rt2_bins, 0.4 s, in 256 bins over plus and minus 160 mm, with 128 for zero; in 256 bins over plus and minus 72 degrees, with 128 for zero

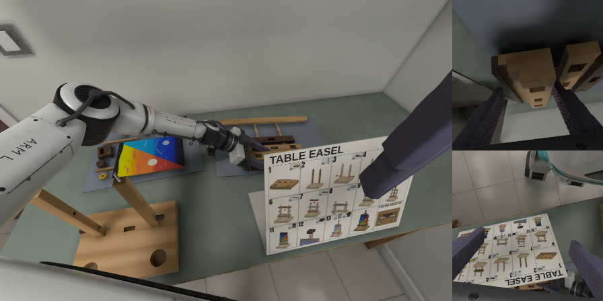R 252 -171 1222, 0 0 -100, 0 100 0, 128. L 579 -68 826, 20 -80 -57, 97 24 0, 72. Base. Head 10 50. Camera 146 13 1364, 63 11 -77, 17 -99 0

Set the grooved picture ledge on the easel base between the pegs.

0 128 128 128 128 128 128 0 130 119 122 128 128 128 113 128 128 128 128 128
